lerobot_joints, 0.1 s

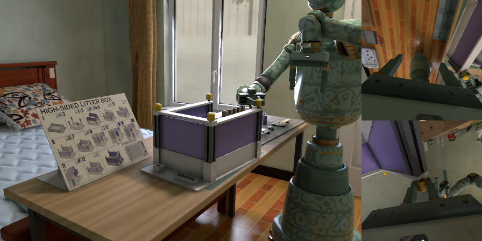R joints 47 0 -62 70 -66 36 -96, 456 223 1020, 5 100 0, -100 5 0, 25. L joints 61 83 -42 113 141 -132 117, 369 441 1112, 0 0 -100, 64 -77 0, 95. Torso joints 379. Base. Camera 953 1498 1265, -13 -96 -23, -99 14 0
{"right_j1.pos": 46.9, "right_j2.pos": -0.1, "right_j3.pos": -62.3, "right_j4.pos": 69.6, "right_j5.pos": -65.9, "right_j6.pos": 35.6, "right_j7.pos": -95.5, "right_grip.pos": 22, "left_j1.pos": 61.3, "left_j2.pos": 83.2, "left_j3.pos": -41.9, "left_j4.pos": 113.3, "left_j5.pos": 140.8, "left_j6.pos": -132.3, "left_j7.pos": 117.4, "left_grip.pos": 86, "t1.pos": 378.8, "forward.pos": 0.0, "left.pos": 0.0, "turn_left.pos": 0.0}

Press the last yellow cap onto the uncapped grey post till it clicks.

{"right_j1.pos": 46.7, "right_j2.pos": -0.2, "right_j3.pos": -62.1, "right_j4.pos": 69.1, "right_j5.pos": -65.8, "right_j6.pos": 36.1, "right_j7.pos": -96.3, "right_grip.pos": 13, "left_j1.pos": 61.4, "left_j2.pos": 83.1, "left_j3.pos": -41.9, "left_j4.pos": 113.3, "left_j5.pos": 140.8, "left_j6.pos": -132.4, "left_j7.pos": 117.4, "left_grip.pos": 86, "t1.pos": 378.8, "forward.pos": 0.0, "left.pos": 0.0, "turn_left.pos": 0.0}
